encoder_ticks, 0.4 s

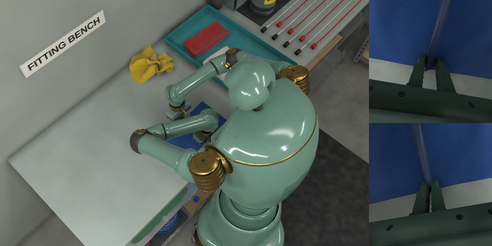R joints 78 9 -94 84 106 -99 -73, 455 10 775, -15 0 -99, 1 100 0, 6. L joints 79 12 -110 121 85 -101 147, 319 10 775, 9 -1 -100, -1 -100 1, 20. Torso joints 288. Base. Camera -160 648 2330, 34 -36 -87, -72 -69 1
2930,2148,978,3000,3257,924,1218,6,2943,2179,796,3420,3011,900,3719,20,288,0,0,2048

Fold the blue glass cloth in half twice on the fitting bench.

2927,2147,978,2998,3255,926,1214,6,2942,2176,794,3415,3011,900,3718,16,288,0,0,2048
